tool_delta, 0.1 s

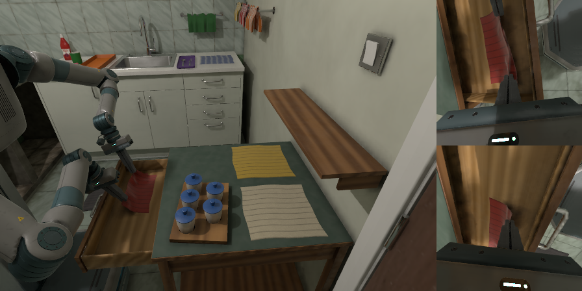R -407 718 715, 31 92 23, -94 34 -8, 2. L -425 716 898, 35 92 -18, -94 35 -7, 2. Base. Camera 1437, -1 54 84, 100 2 0

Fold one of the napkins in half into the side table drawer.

R499502496500500500498 L501501497500500500498 B500500500
